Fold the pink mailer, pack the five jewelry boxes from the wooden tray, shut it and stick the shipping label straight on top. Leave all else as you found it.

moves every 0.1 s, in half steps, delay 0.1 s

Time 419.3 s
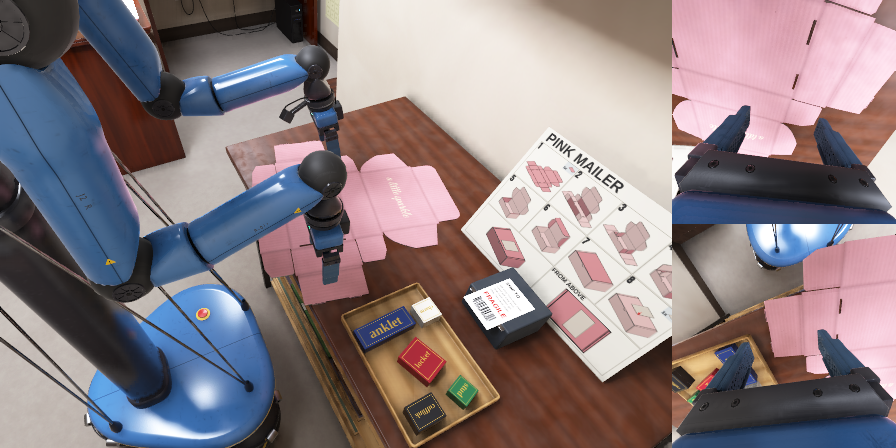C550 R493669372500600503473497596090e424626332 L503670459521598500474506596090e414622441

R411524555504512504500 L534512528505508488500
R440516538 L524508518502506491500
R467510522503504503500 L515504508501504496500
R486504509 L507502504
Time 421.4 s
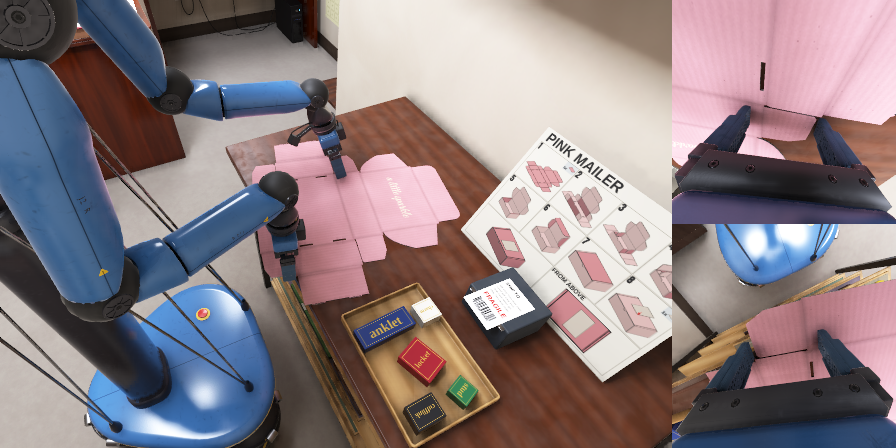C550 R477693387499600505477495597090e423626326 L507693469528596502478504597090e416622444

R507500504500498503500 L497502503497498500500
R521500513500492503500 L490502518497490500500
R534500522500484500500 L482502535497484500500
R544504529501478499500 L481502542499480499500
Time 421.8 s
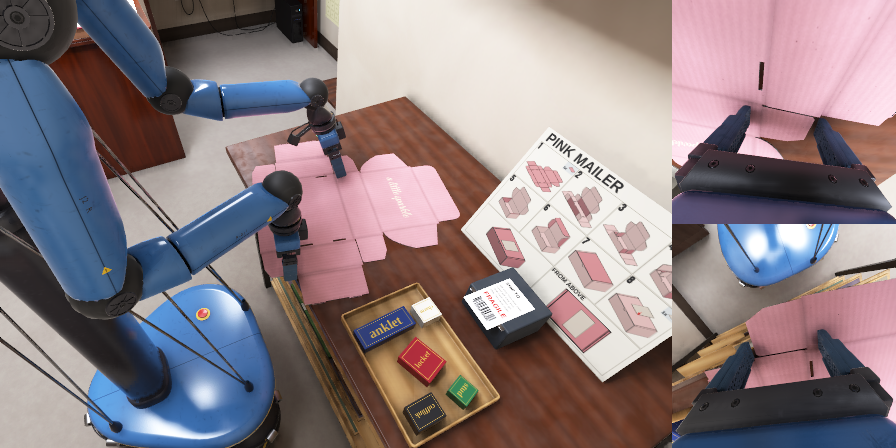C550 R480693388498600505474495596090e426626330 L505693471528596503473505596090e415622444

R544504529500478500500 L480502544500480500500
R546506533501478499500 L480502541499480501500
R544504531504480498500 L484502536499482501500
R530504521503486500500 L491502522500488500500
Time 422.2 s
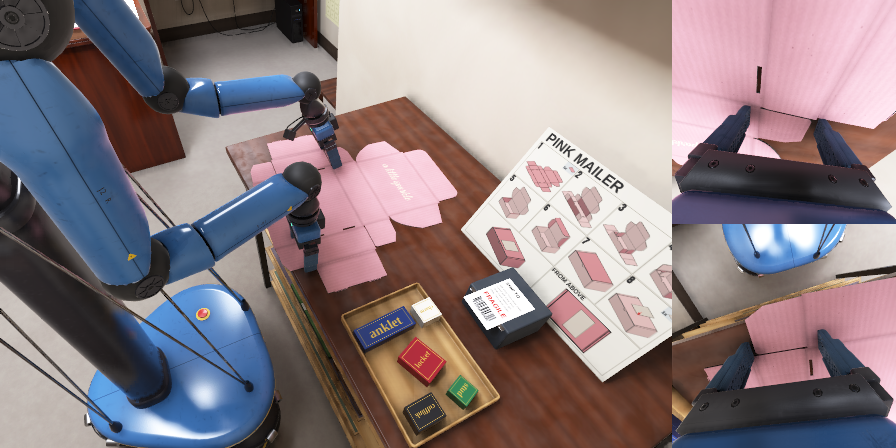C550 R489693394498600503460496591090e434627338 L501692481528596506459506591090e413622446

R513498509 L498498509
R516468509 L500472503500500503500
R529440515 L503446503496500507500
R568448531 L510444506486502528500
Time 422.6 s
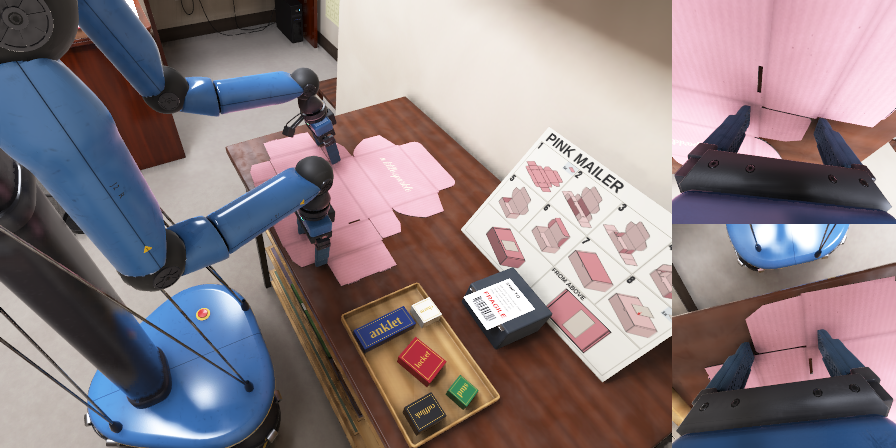C550 R494689397497600504456495590090e437627341 L500688483526596507456505590090e413622446

R608474550 L515458510477502547500
R625486561500500500500 L516474509482502535500
R625486561
R612484554
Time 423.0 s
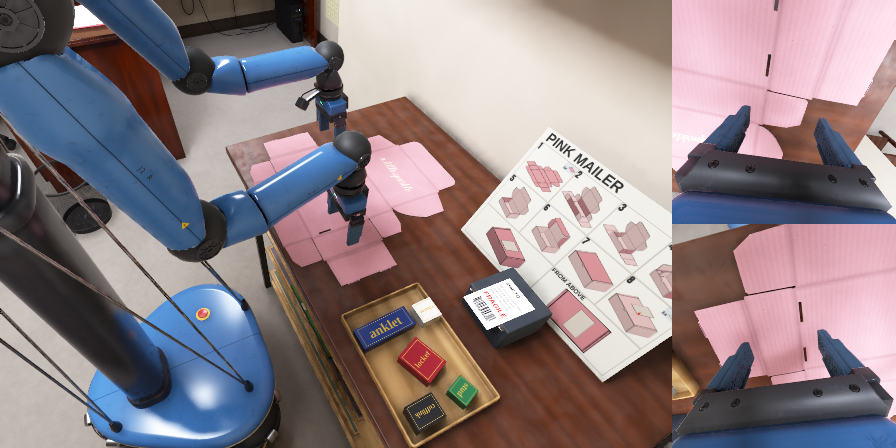C550 R517683408497600504456495589090e459621357 L503681484503600495456505590090e429614454

R595484547
R564488530
R535494515
R513500506
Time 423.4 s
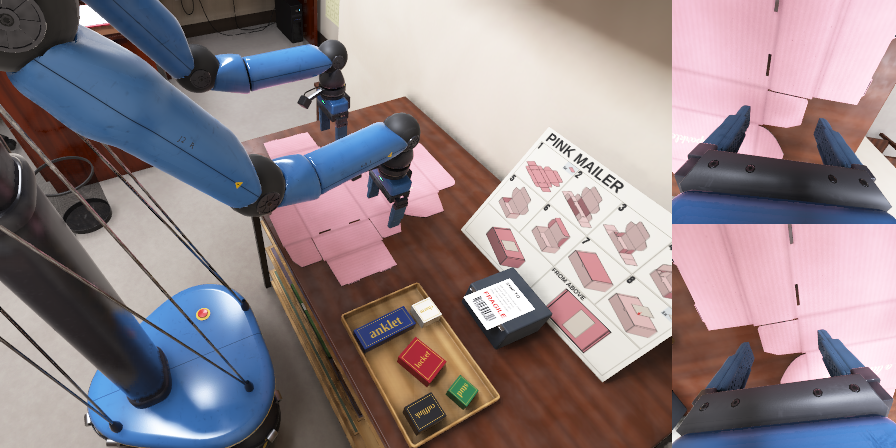C550 R535680416497600504456495589090e473612367 L502680484503600495456505590090e429614454

hold
hold
hold
hold
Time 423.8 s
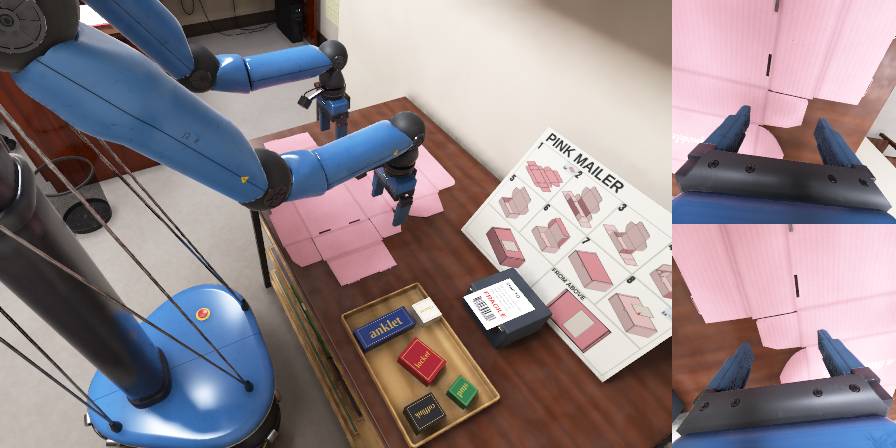C550 R536680417497600504456495589090e474612367 L503681484503600495456505590090e429614454

R500500500
R501522499 L503520500
R503558497500502500500 L508556499501502501500
R501570496500504500500 L511570499501504501500
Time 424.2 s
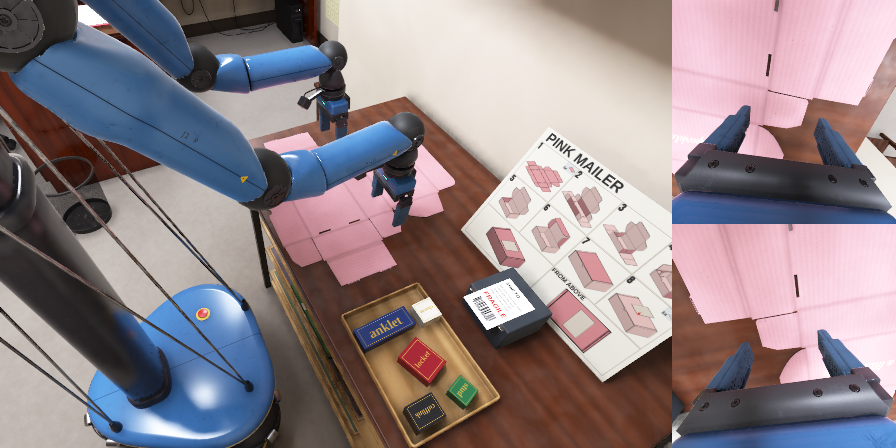C550 R536684417497600504456495590090e475611368 L503684484503600495456505590090e431613454

R503554497 L508554499
R499532501 L504530496
R495512509501500499500 L504510490
R490510515 L506508484
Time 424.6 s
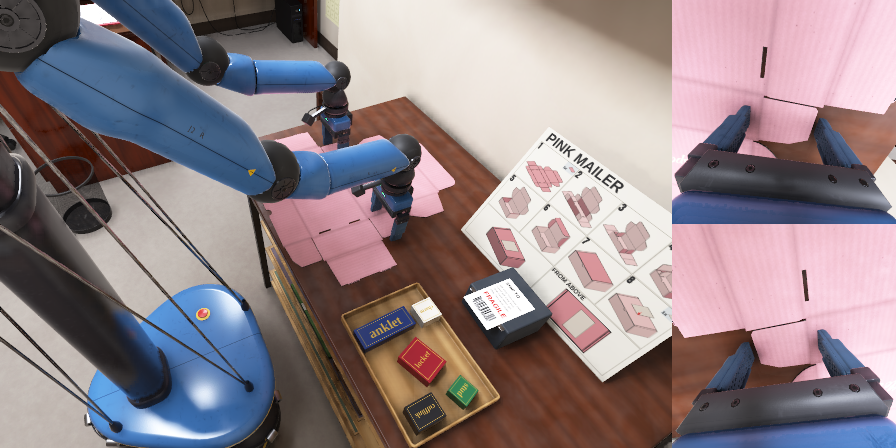C550 R537693416498600504458496590091e477609369 L504694484502600497457504590091e434610455

R490508518 L507508483
R491504516 L508502485
R494494513 L505492488
R494484513 L505482488
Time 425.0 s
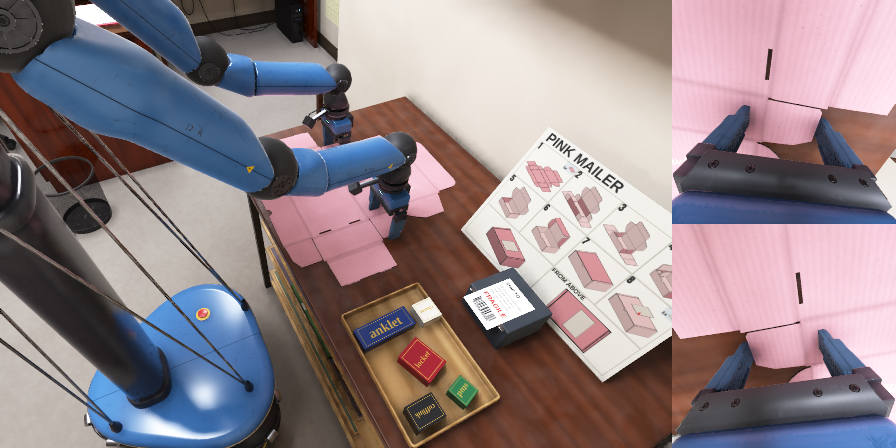C550 R536694418498600503457497590093e476610370 L505694482501600497457503590093e434611454

R492472515 L506472487
R490466518 L507466483
R489464522 L510464477
R486464525 L511466472
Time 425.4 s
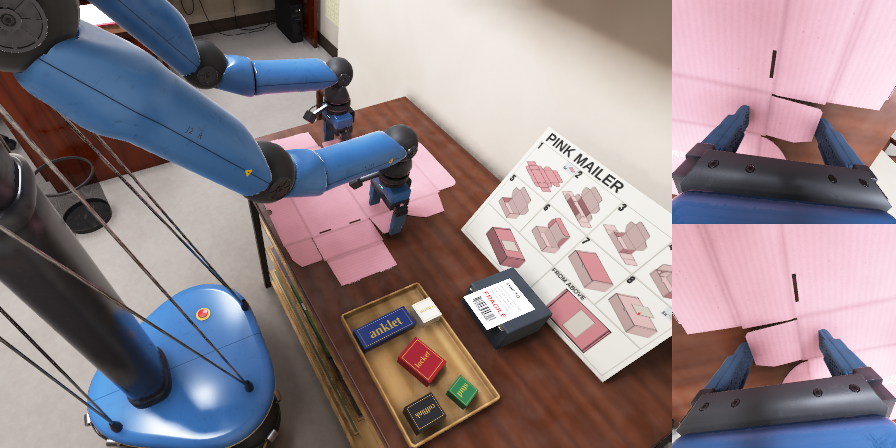C550 R535688419499600503458497590093e475611369 L506687481501600498457502590093e433612453

R485468529 L512472468
L509488478
R497514503 L500514497
R505534488 L492534512
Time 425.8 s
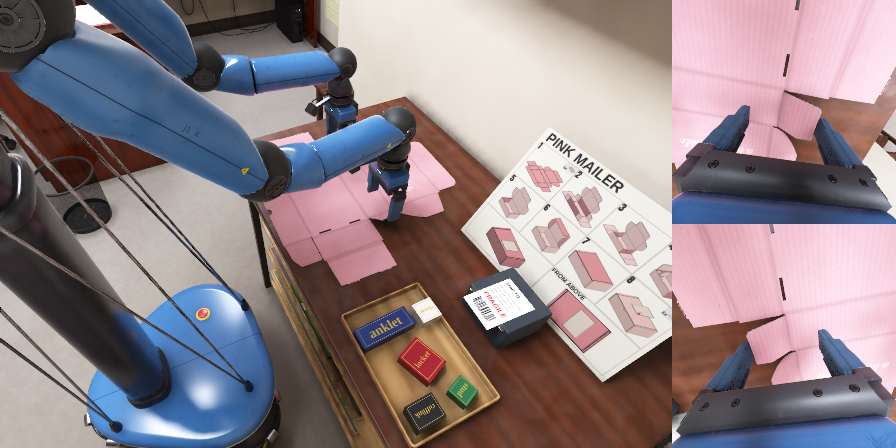C550 R534682422499600503457497590092e474611370 L507681478501600498458502591092e433612452

R506540484 L491542516
R507532483 L490534518493500499500
R509518478507500504500 L489520522491500498500
R507506477 L490506520
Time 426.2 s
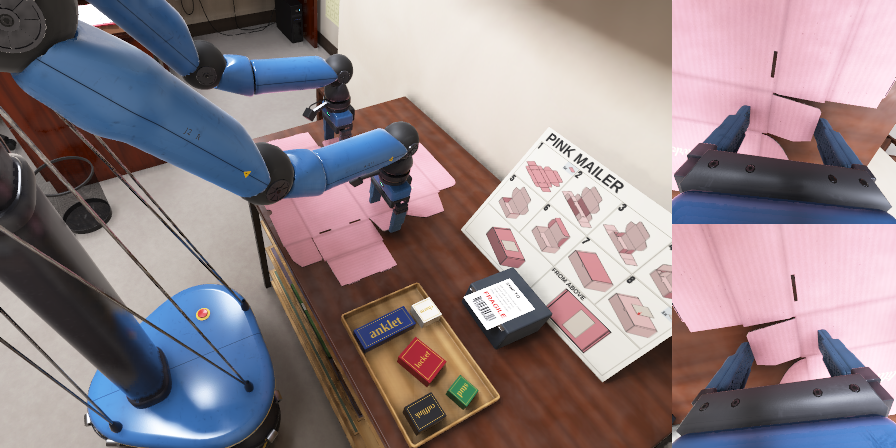C550 R536689418498600504457495590090e475611368 L505689483501600496458505591090e433612455

R502500486
L499498501
hold
hold
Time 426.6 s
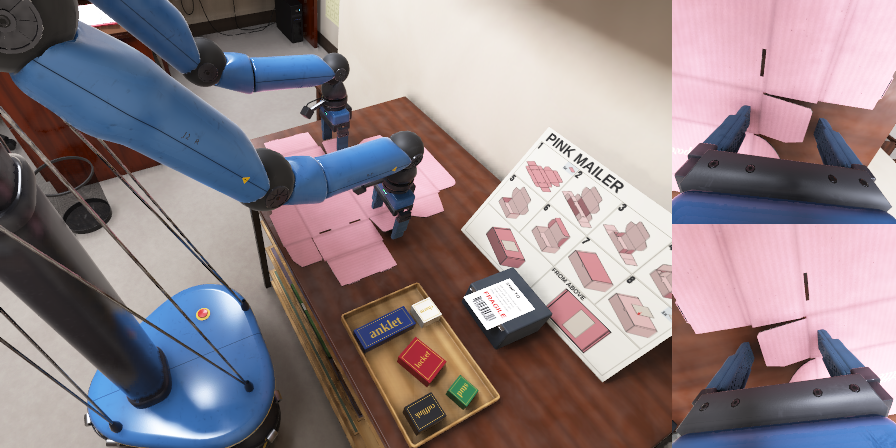C550 R537689415497600506457493590090e475612366 L504689485502600494458506590090e432611456

R500520500490500496500 L501510499496500496500
R500536497484500494500 L502518494491500495500
R501526499488500495500 L505514486488500495500
L509498478484500491500
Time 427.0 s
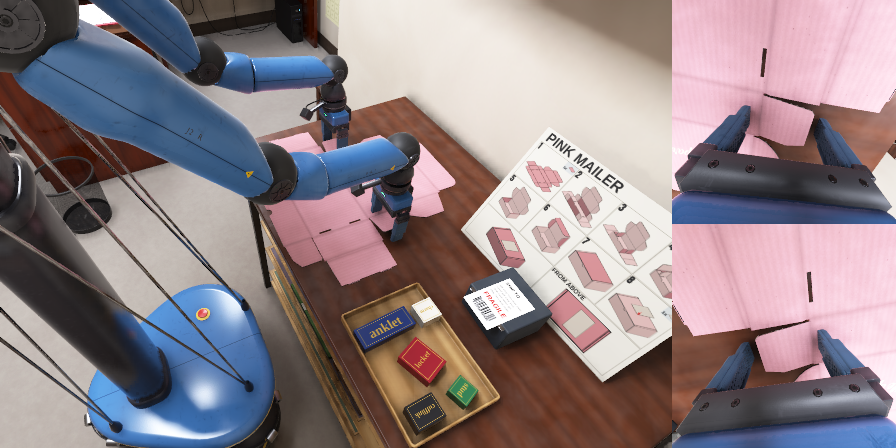C550 R537693415499600499457500590090e477609370 L504692484505599490458512590090e433611457

L509478478474500487500
L512460481464500484500
R499510499 L515444471453500480500
L520434459450500477500
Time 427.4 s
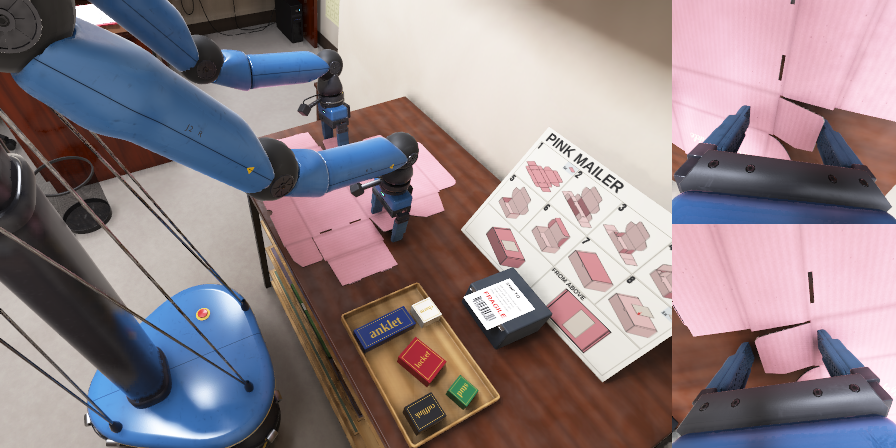C550 R537693415500600499457500590090e477609370 L506685479515593468460536585091e430612460

L524442455455500479500
L526462453458502481500
L524484452462502482500
L524504455469500486500
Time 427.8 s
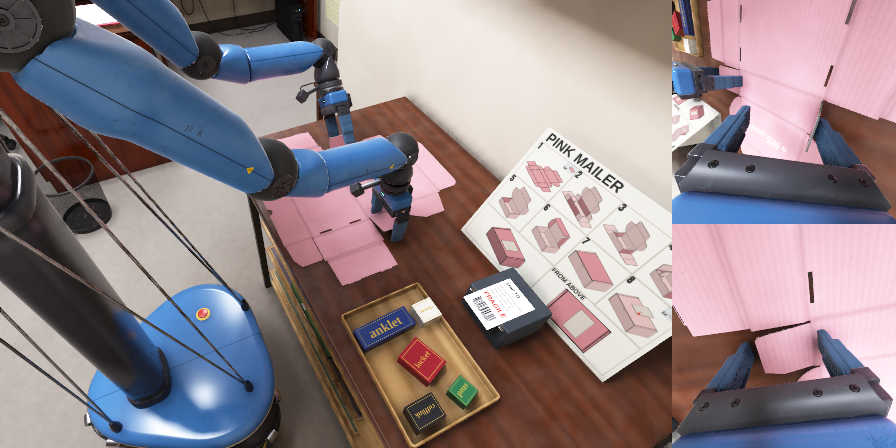C550 R537693415500600500457500590090e477609370 L511675469528574439469567567090e430610463

L520520462481500491500
R497508500500502500500 L515528471490500496500
R492500512517502507500 L510534480
R487486523534500516500 L508534485
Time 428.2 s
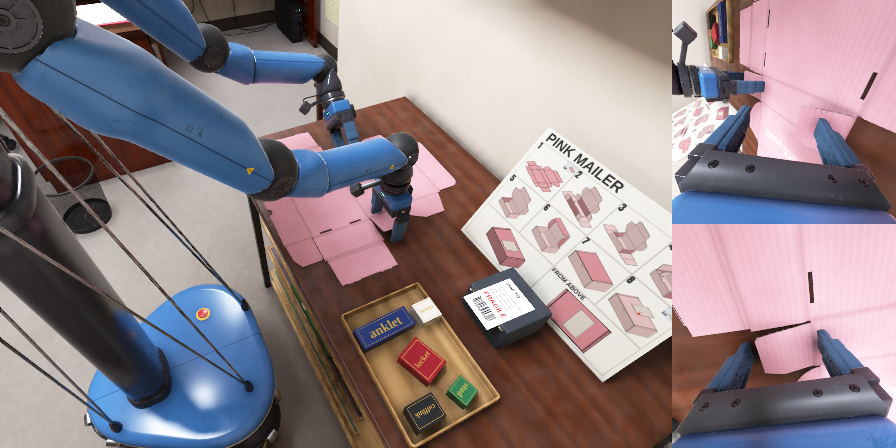C550 R537693415498600502457497590090e476610368 L515679461532564430473577558090e436606464

R489468525542500519500 L504520493
R490456520542500519500
R485442529545500521500
R480434541548500524500
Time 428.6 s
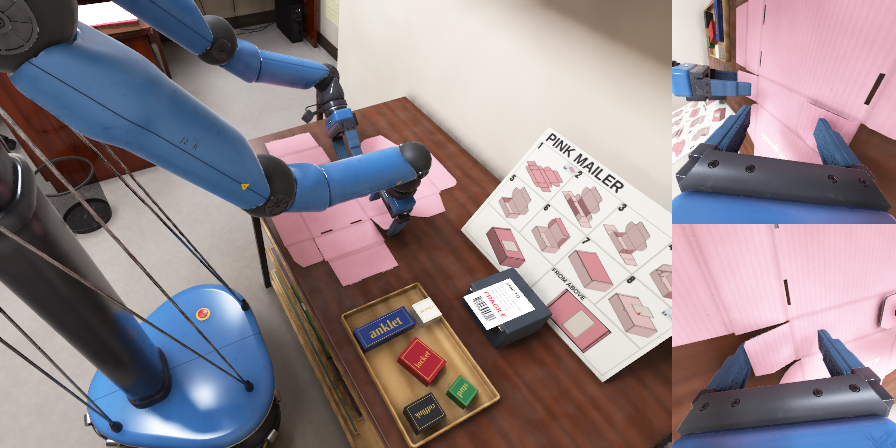C550 R534685420485594532460465585091e476613361 L516682460532564430473577558089e438604465

R479444548547500523500
R477460550544500520500
R476484551538500518500
R480502547531500514500
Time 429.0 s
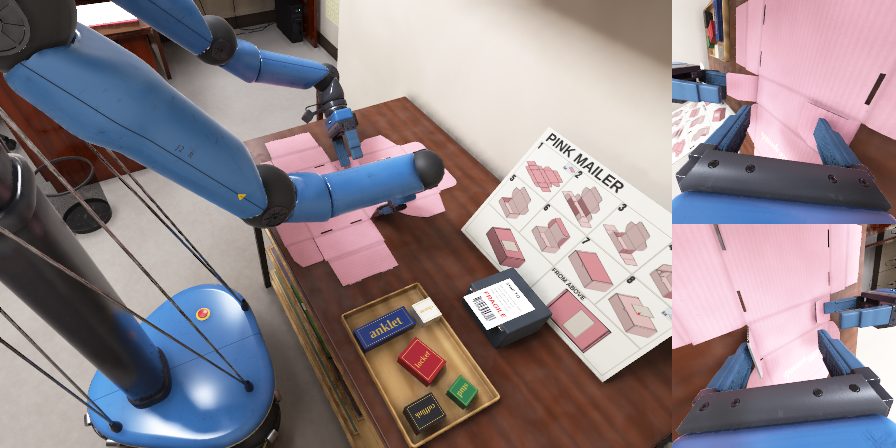C550 R529675430472574561468433567090e477613359 L516682460532564430473577558089e438604465

R484516539519500509500
R486528531509500505500
R490532523
R492532515
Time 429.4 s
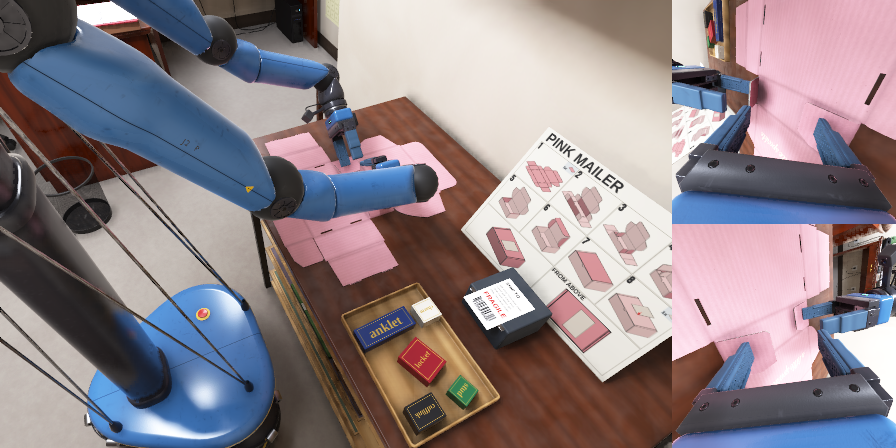C550 R526679438467564569472423558090e481610363 L516682460532564430473577558089e438604465

R498520506
R501504499 L495502503
R514480472 L482478529
R528452442 L468450560
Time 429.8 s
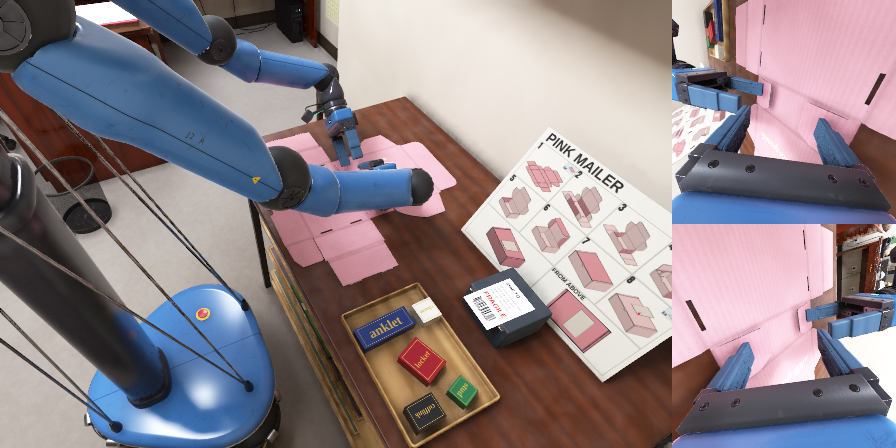C550 R526681438467564569472423558090e481610362 L515681461532564430473577558090e435606465

R530436425499500499500 L463434572501500501500
R522438418493498496500 L455438569507500504500
R502460413478496491500 L437460556520504510500
R483484410465494485500 L419486543535506518500
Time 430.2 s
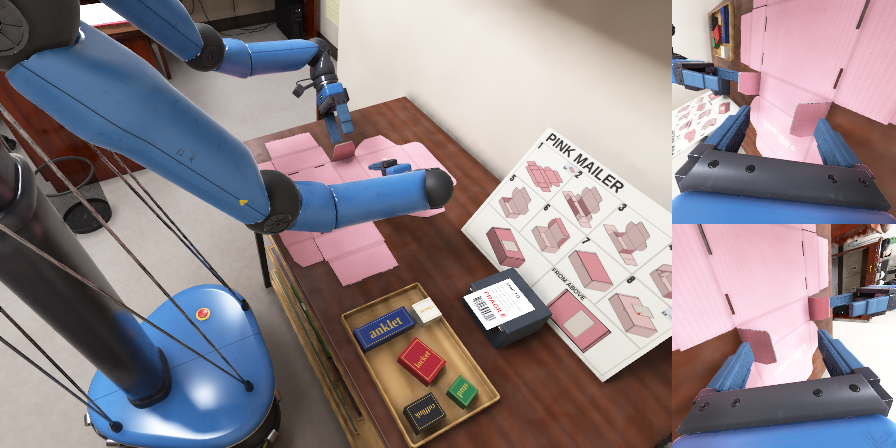C550 R531669422469568566470427561090e475615353 L506669476531568433472573562090e426612466

R473502404453494480500 L408502541545504521500
R467516393442496475500 L395514543557504526500
R465532389437500471500 L392530543561500530500
R470550401442504469500 L407550538560496526500
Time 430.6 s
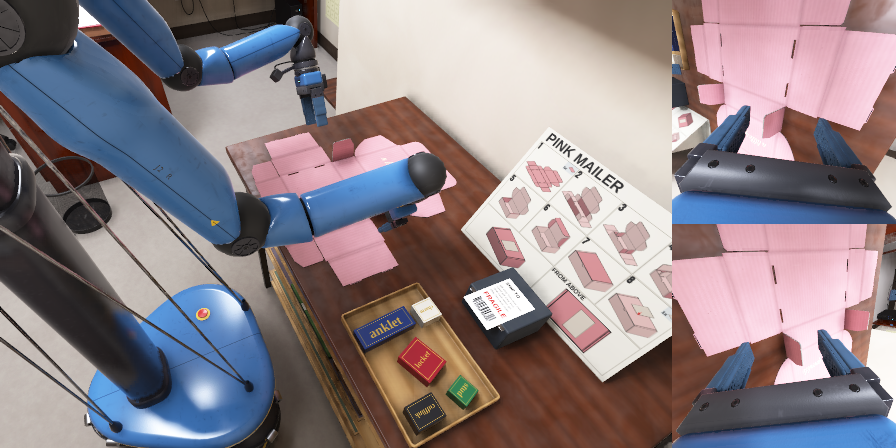C550 R525671401480592535459460582090e460622349 L485670485515592463464540584090e413621455

R479556425453504474500 L431556532551496521500
R490540454469504483500 L457540521532498515500
R497520476482502490500 L479522511517498507500
R501508490 L492508506
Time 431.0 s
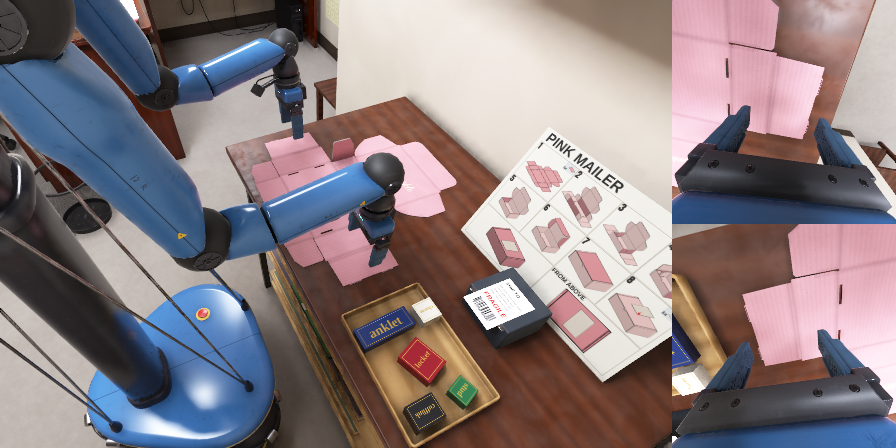C550 R521680387497600507457492590090e451625346 L472680491503600493458508591090e406624448

R498502496
L499500499501500501500
L499500499
hold
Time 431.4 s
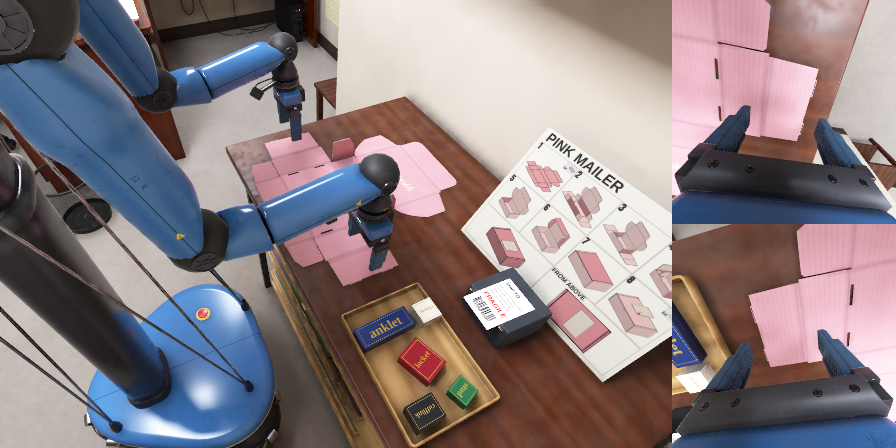C550 R521681386498600505457495590090e451625346 L472681491502600495458505591090e405624448

R501514501 L500514500
R506548502499502501500 L503550503
R509566502 L503570503
R506554502500500500500 L504556501
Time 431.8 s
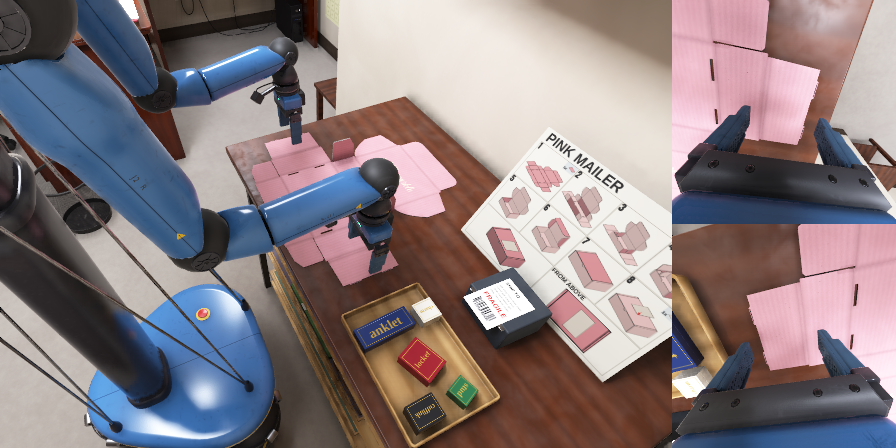C550 R522688386497600504458495591090e453624347 L472688492502600495458505591090e406624448

R502532504 L505534497
R495512509 L505514491
R491506513 L505506486
R492506515 L506506481
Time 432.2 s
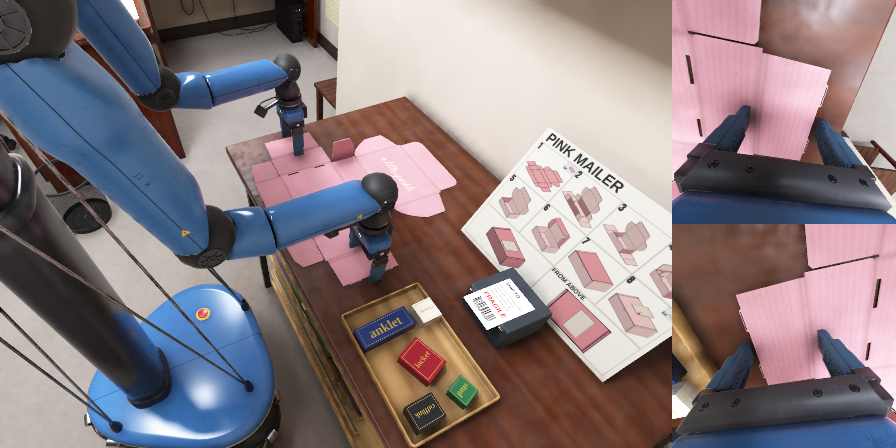C550 R522693387498600504458496590091e453624348 L473693491502600497458504591091e407623448

R494502513 L506502484
R495492512 L504492490
R495480512 L504482490
R492470515 L505472486
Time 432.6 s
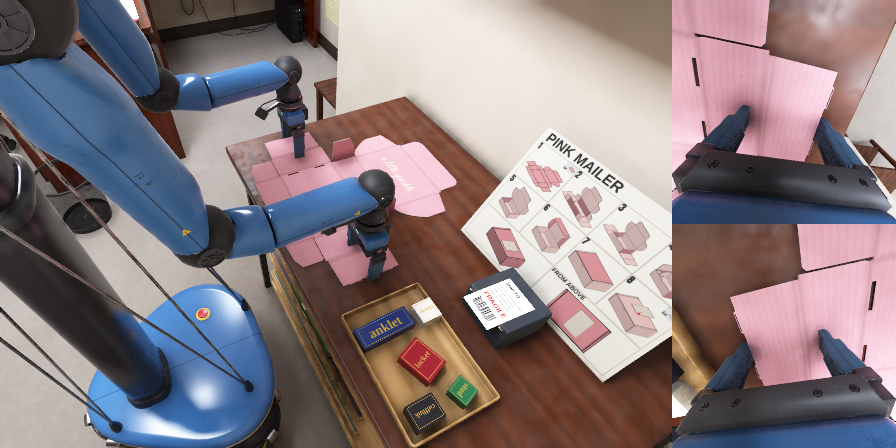C550 R522693388498600503458497591092e453624348 L474692490501600497458503591092e407624448

R490466518 L506466478496500499500
R486464522 L508464473
R485464526 L511468470491500498500
R483466531509500505500 L514470467488500495500
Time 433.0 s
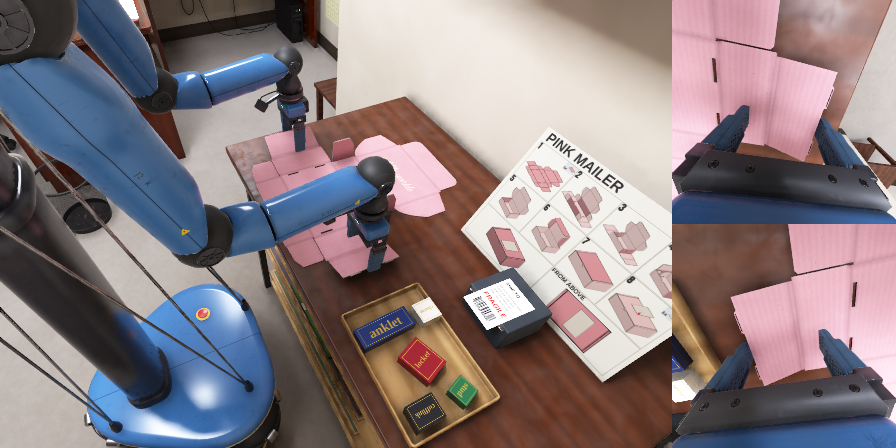C550 R521685390499600502458498591093e452624348 L475684488501600498457502590093e406624447

R484470534515500508500 L513472464486500495500
R482476535516500509500 L513476464484500494500
R482480535516498509500 L513482464484500494500
R482486535513498506500 L513486464486500495500
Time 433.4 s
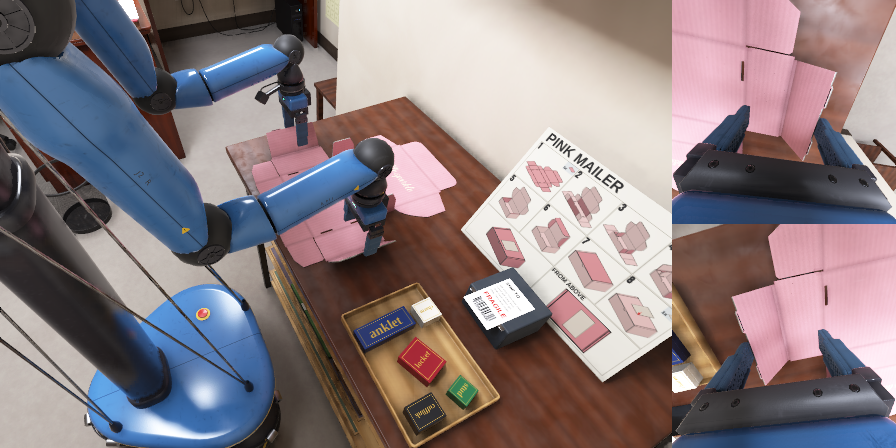C550 R518677396496600508458491590091e453624349 L477677482504600492458509590091e407624446

hold
R505514491500500500500 L492516509499500501500
R518530465494500498500 L481534534504500504500
R522542458491500498500 L477546541507500504500
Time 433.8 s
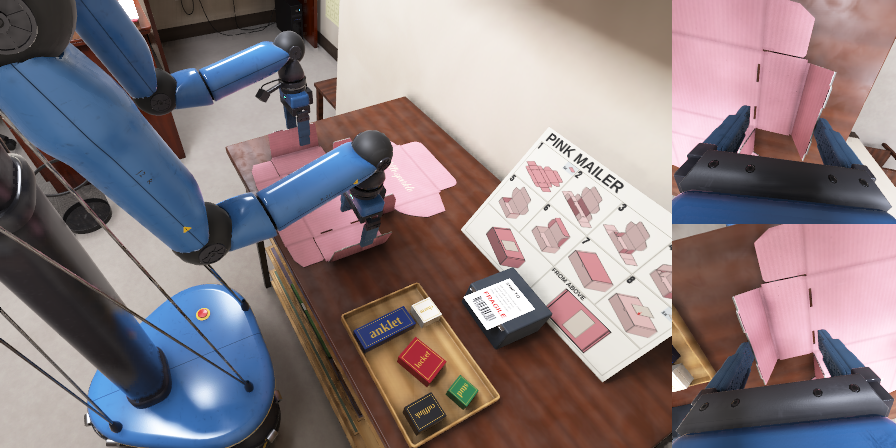C550 R518677396496600509458490590091e452624349 L477677482504600491458510590091e407624446

R510536458493500499500 L471536533507500504500
R487502464 L461504511
R452474473 L449474479
R409466488 L435466437
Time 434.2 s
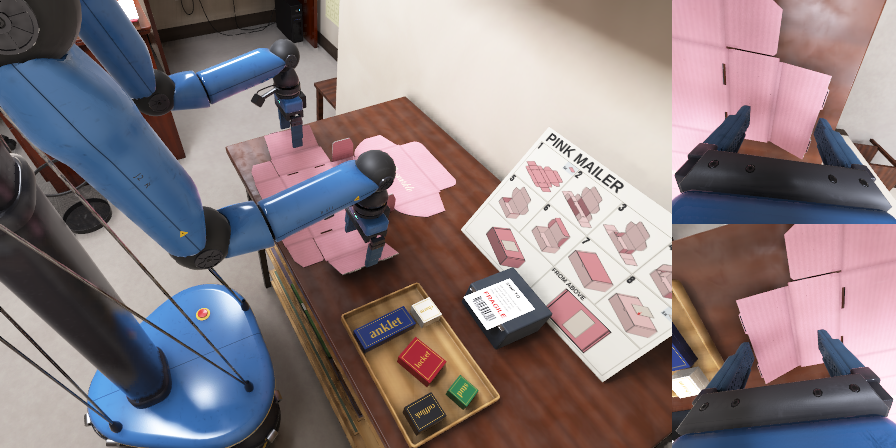C550 R518681388497600504458495590090e447626345 L471681487502600496458505590090e401625444

R386478508 L435476408
R391498526 L453498399
R416512535500500500500 L474512412
R449512527 L490514443
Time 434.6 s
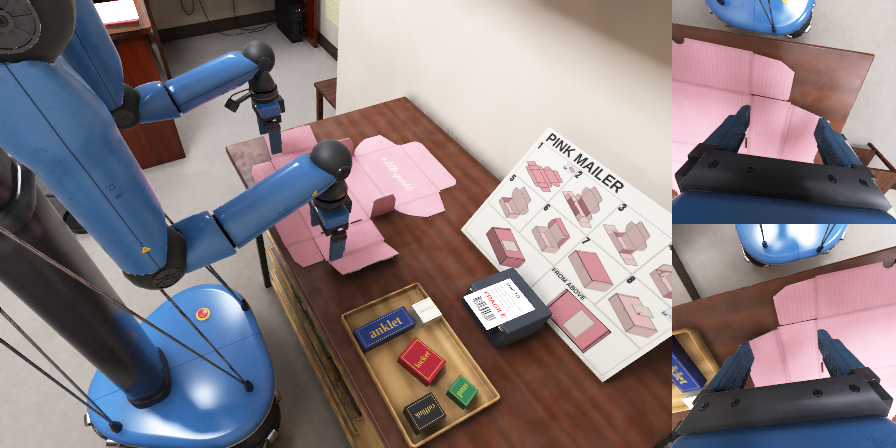C550 R495678391498600505457495590090e434627338 L458678468503600496458505590090e385627434

R475508516 L497508470
L499504489
hold
hold
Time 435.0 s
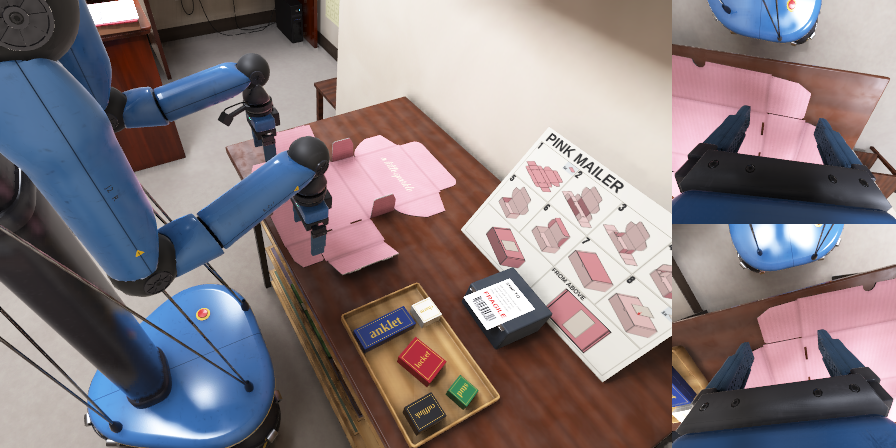C550 R490679394497600504458495590090e433627337 L458679462502600495458505590090e383627433

L499498499
hold
R499516501 L500516500
R499554501 L497554500
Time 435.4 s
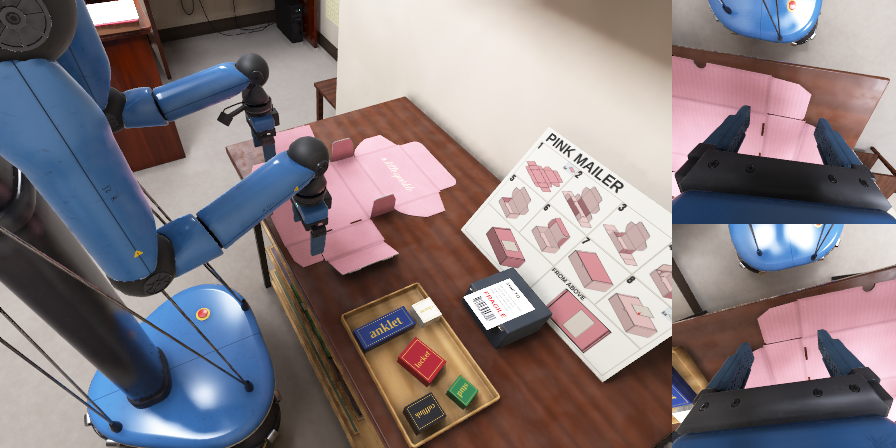C550 R490679394497600505458495590090e433627337 L458679462502600495458505590090e383627433

R497578500 L496576499
R497566500 L496564499
R497540503 L500540497500500500500
R495516509 L504516493
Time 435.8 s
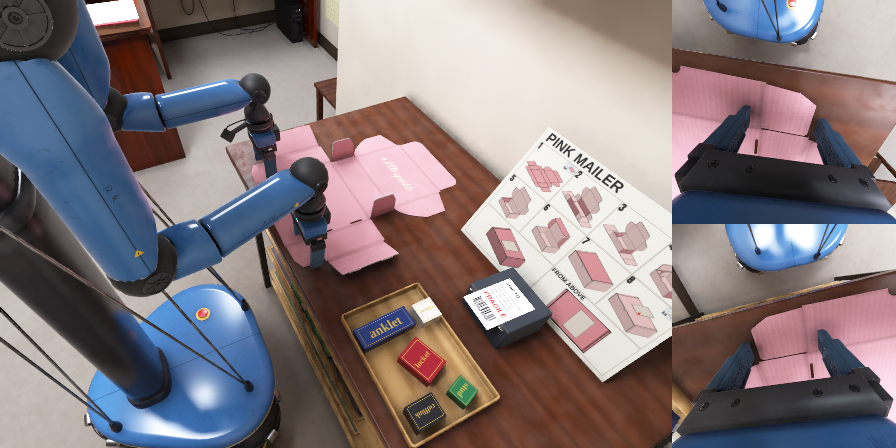C550 R489693394497600504458495590090e433627337 L457693462502600495458505590090e383627433

R492510515500498500500 L506508487
R491508519 L509508484497500500500
R492504515 L509502484
R495496512 L506494487
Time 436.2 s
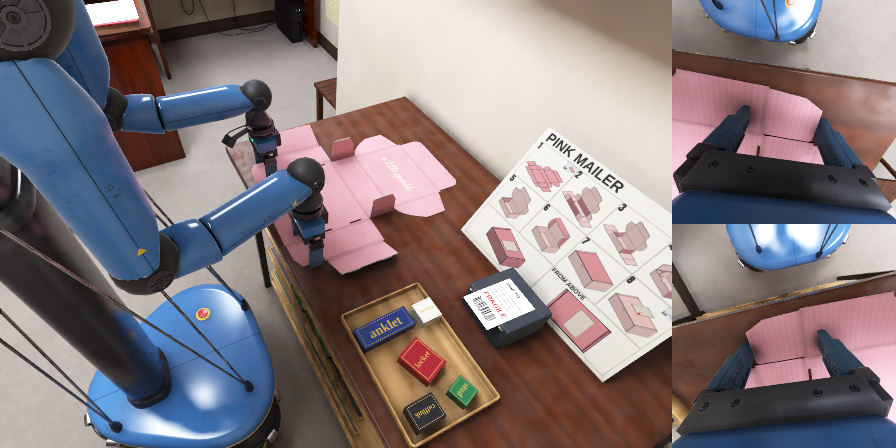C550 R489694396498600503457497590092e434627338 L457694460501600497457503590092e383627433

R495484509 L506482487
R495472512 L508472485
R491466516 L509468484
R489464522 L509466481494500498507
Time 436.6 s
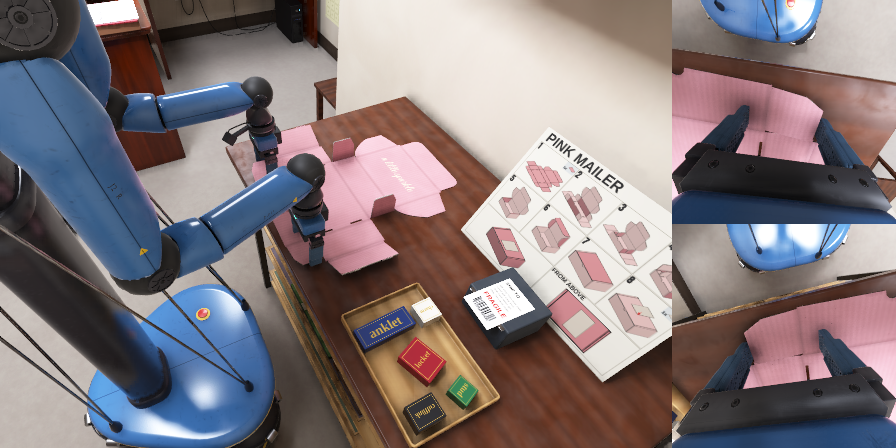C550 R489690396498600502457498590093e434627337 L458690460501600498457502590093e383627433

R487464526506500502507 L511466475494500498500
R486468531 L514468472
R489480525 L511480475
R498508506 L502506494
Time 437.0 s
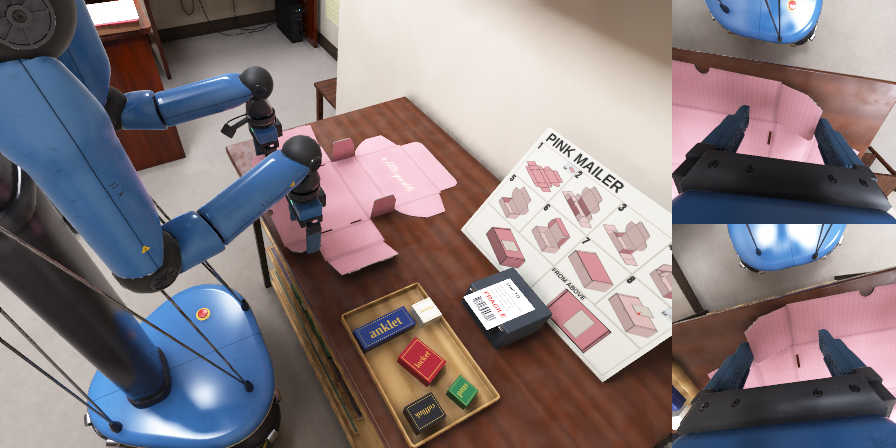C550 R487682400499600501458498591092e435627339 L460682456500600498457502590092e383627433

R505530491 L495530512
R508538485 L493540517
R508532485 L493534517
R510520480506500502500 L490520520494500498500
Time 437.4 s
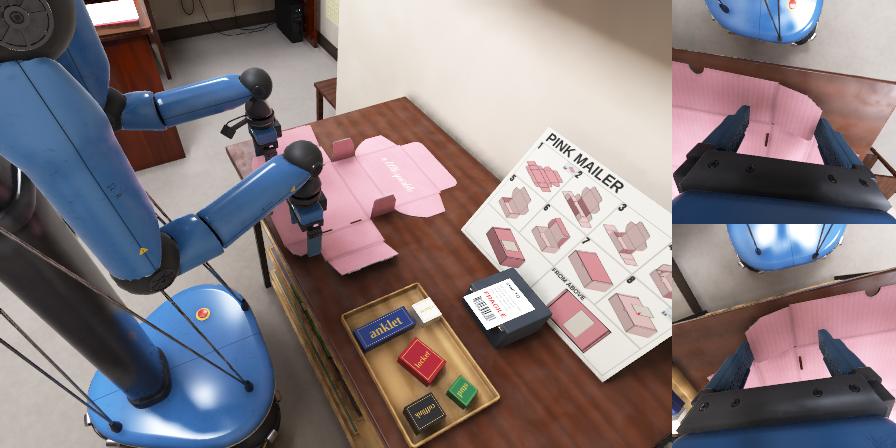C550 R488687397498600503457496590091e433627337 L458687459501600496458504590091e383627433

R510510477506500502500 L489508522494500498500
R505502486 L491502513
hold
hold
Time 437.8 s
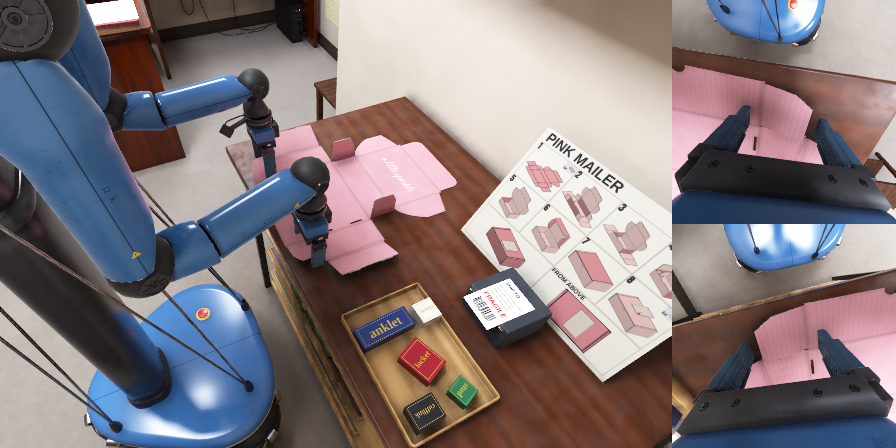C550 R490689393497600506457493590090e432627336 L456689463503600493458507590090e383627433

hold
R500520500490500496500 L503512500499500499500
R497538500483500493500 L507522498494500498500
R497526500488500495500 L509514490490500494500
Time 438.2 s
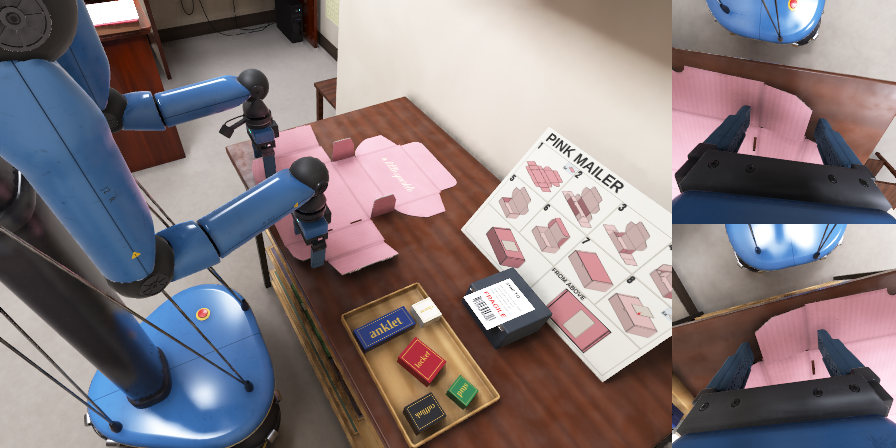C550 R490692393499600501457498590090e433627337 L457691463503600492458509590090e383627433

R500508500 L512498481484500491500
L510478480474500487500
L512458481462500482500
L515442471455500479500
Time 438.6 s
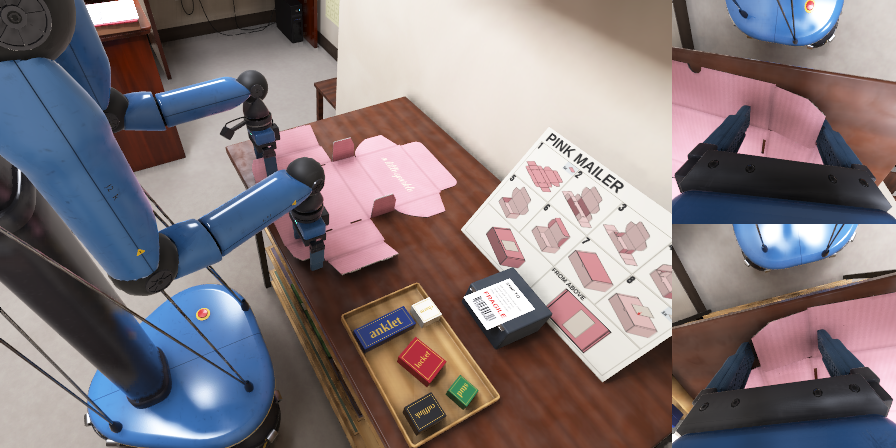C550 R490693393500600499457500590090e433627337 L459689459511596476459527587091e384627433

L520434459452500479500
L523442453453500480500
L524460452458500481500
L524484452464500484500
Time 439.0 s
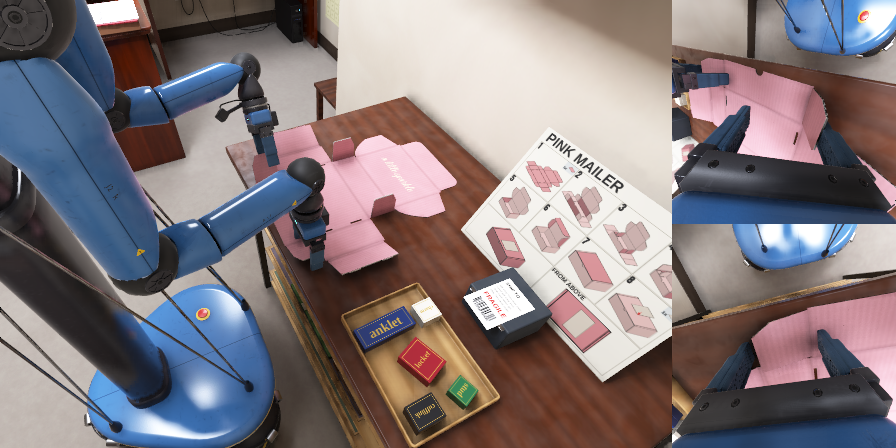C550 R490693393500600500457500590090e433627337 L463676450526580445466560572090e385627433

L523502456469500486500
L519518463480500490500
R500506500500500500500 L515526471491500495500
R494498510515500508500 L511532478
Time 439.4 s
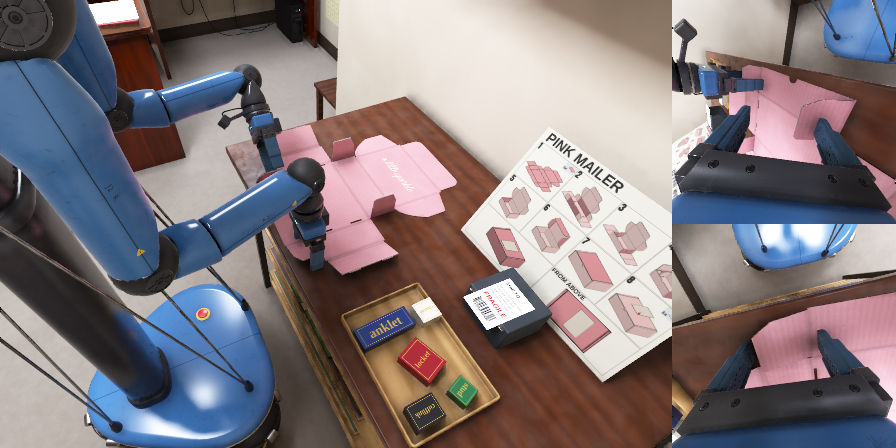C550 R490693393500600500457500590090e433627337 L467677441532565431472576559090e386627434

R489486522534502516500 L508532485
R489466525542500519500 L502520494
R490454523542500519500 L500506497
R486440531545500521500
